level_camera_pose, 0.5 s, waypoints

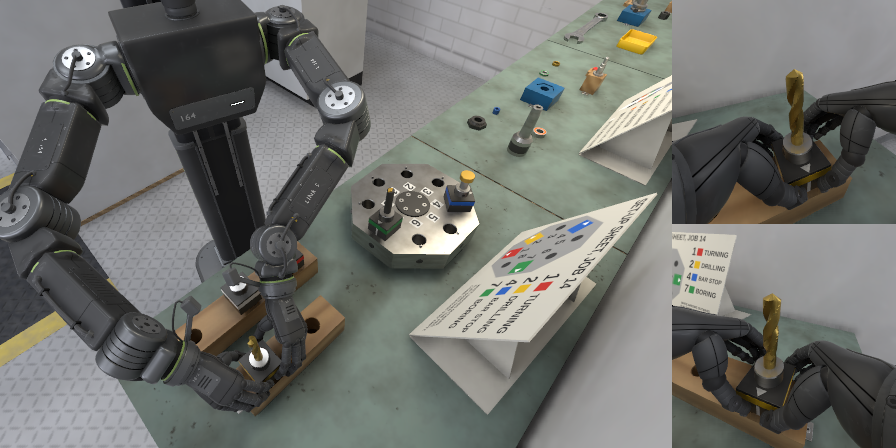R -133 638 198, 40 83 39, 71 0 -71, 55, tips 13 6 104, 17 74 105, 4 73 105, -10 71 102, -23 74 92. L -111 639 221, -40 83 -40, -71 0 71, 54, tips 12 -6 104, 18 -73 105, 3 -73 105, -10 -73 102, -23 -75 92. Base. Camera 720, 1 77 64, 100 -1 0
R467660300540583539571500429055t500500500i500500500m500500500r500500500l500500500 L472660305460583460429500571054t500500500i500500500m500500500r500500500l500500500 B500500500

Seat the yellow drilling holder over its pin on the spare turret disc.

R467660300540583539571500429036t502531494i500483498m500491498r500495500l500494500 L472660305461583461429500571035t504457487i499524496m501512498r500505500l500505500
